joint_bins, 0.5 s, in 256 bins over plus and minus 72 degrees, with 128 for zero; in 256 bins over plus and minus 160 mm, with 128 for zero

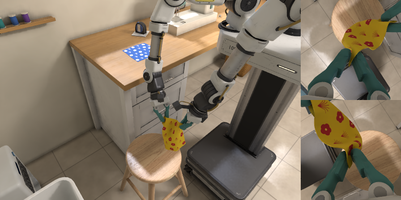R joints 33 76 13 95 55 32 24, 433 -191 719, 17 61 -78, 96 -27 0, 1. L joints -25 64 10 101 3 -7 -24, 425 -91 756, 27 -31 -91, -74 -67 1, 1. Torso joints 683. Camera 846 219 1332, -48 -58 -66, -77 64 -1

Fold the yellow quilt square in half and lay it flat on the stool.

107 118 109 130 112 123 139 0 134 137 138 122 110 131 116 0 128
